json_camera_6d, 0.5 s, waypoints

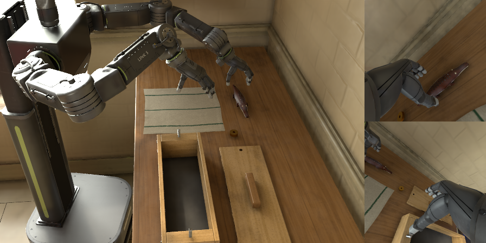R 39 -94 1192, 0 78 62, 99 8 -10, 81, tips 13 -10 103, 18 89 104, 3 89 105, -11 90 102, -24 88 86. L 215 -149 1492, 0 78 62, -100 5 -7, 65, tips 12 -1 105, 18 -79 105, 3 -78 105, -10 -79 102, -23 -80 90. Base. Camera 893, 0 -78 -62
{"right": {"position": [0.039, -0.094, 1.192], "rotation": [0.132, -0.615, 0.777, 0.991, 0.081, -0.104], "gripper": 0.081, "thumb": [0.013, -0.010, 0.103], "index": [0.018, 0.089, 0.104], "middle": [0.003, 0.089, 0.105], "ring": [-0.011, 0.090, 0.102], "little": [-0.024, 0.088, 0.086]}, "left": {"position": [0.215, -0.149, 1.492], "rotation": [0.090, 0.620, -0.779, -0.996, 0.055, -0.071], "gripper": 0.065, "thumb": [0.012, -0.001, 0.105], "index": [0.018, -0.079, 0.105], "middle": [0.003, -0.078, 0.105], "ring": [-0.010, -0.079, 0.102], "little": [-0.023, -0.080, 0.090]}, "base": [0.000, 0.000, 0.000]}

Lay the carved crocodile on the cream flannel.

{"right": {"position": [0.038, -0.094, 1.192], "rotation": [0.132, -0.615, 0.777, 0.991, 0.080, -0.105], "gripper": 0.081, "thumb": [0.013, -0.010, 0.103], "index": [0.018, 0.089, 0.104], "middle": [0.003, 0.089, 0.105], "ring": [-0.011, 0.090, 0.102], "little": [-0.024, 0.088, 0.086]}, "left": {"position": [0.227, -0.127, 1.492], "rotation": [0.130, 0.619, -0.775, -0.991, 0.081, -0.102], "gripper": 0.066, "thumb": [0.012, 0.000, 0.105], "index": [0.018, -0.079, 0.105], "middle": [0.003, -0.079, 0.105], "ring": [-0.010, -0.079, 0.102], "little": [-0.023, -0.080, 0.090]}, "base": [0.000, 0.000, 0.000]}
